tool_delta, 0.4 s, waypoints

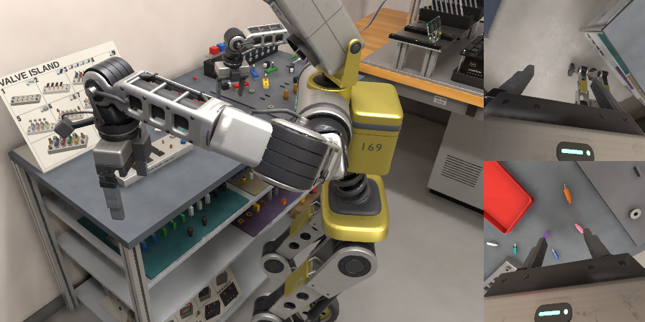R -40 704 1382, -10 99 12, 94 5 34, 71. L -194 489 587, 0 100 0, 15 0 99, 110. Base. Camera 805, 0 59 81, 100 -1 0

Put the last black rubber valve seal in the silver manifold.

R549594502503505574500 L500500500500500500500 B500500500
